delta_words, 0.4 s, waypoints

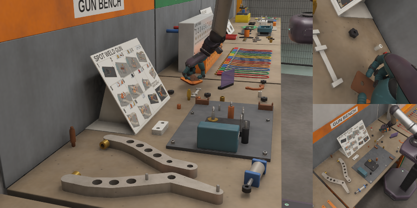R 175 448 1681, -1 99 12, -98 2 -20, 21, tips 17 22 107, 17 71 108, 6 44 65, -10 42 58, -22 41 52. Base. Camera 487, 0 32 95, 100 1 0

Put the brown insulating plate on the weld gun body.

R right 24 up 36 near 152 tipnear 2 cw 8 tipleft 1 close 15t500502499i501495498m500500501r500500500l501500500
